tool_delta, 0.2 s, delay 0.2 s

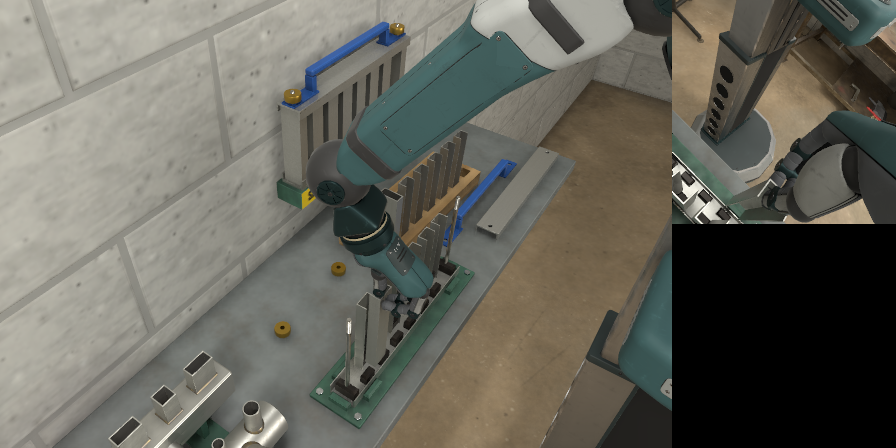R 78 615 519, -16 97 21, 86 24 -46, 0, tips 14 35 125, 20 47 120, 5 46 116. Base. Camera 844, 0 67 74, 100 0 0

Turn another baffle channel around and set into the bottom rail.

R497500537500500500500t500518494i500496498m500494496 B500500500
